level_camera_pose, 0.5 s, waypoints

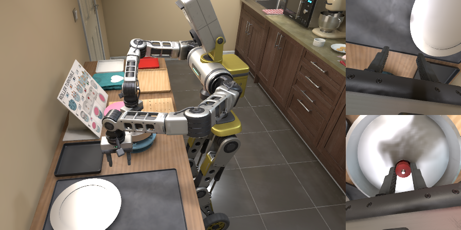R -193 813 997, 0 100 0, 57 0 82, 30. L -206 757 694, -1 100 0, -99 -1 -12, 60. Base. Camera 921, 0 60 80, 100 0 0
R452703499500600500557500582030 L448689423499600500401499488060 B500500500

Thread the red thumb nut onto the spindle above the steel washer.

R452704499500600500600500501024 L448689423498600500401498488060
